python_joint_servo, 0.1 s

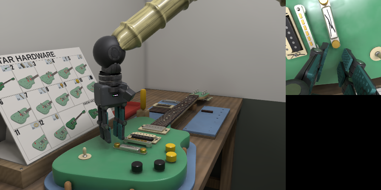R joints 125 20 38 94 -53 -56 85, 797 -105 82, 0 0 -100, 62 78 0, 29. Torso joints 634. Base. Camera 469 568 379, 32 -92 -24, -94 -33 0
arm.servo_j([2.176, 0.350, 0.655, 1.638, -0.922, -0.969, 1.476])
arm.gripper.move(0.029)
torso.move(0.634)
base.move(0.000, 0.000, 0.000)

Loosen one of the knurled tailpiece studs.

arm.servo_j([2.172, 0.346, 0.648, 1.647, -0.925, -0.956, 1.484])
arm.gripper.move(0.025)
